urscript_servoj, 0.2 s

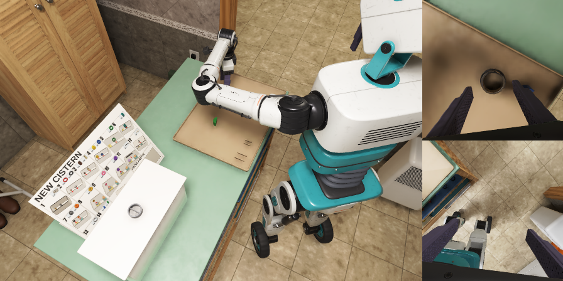R joints 122 48 -84 115 123 -107 73, 335 -191 1179, 0 0 -100, 0 -100 0, 128. L joints 70 45 -72 79 -104 91 118, 534 310 887, -1 0 -100, 100 -5 -1, 75. Torso joints 397. Base. Camera -397 571 1849, 54 -11 -83, -21 -98 0
servoj([2.1271, 0.8368, -1.4612, 2.0071, 2.1505, -1.8628, 1.2794]) # right
rq_move(0) # right
servoj([1.2168, 0.7916, -1.2525, 1.3762, -1.8212, 1.5872, 2.0648]) # left
rq_move(106) # left
set_torso([0.397])
set_base([0.000, 0.000, 0.0000])

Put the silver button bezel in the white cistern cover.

servoj([1.1780, 0.7819, -1.2646, 1.3519, -1.8417, 1.5375, 2.0536]) # left
set_base([0.000, 0.000, 0.0001])
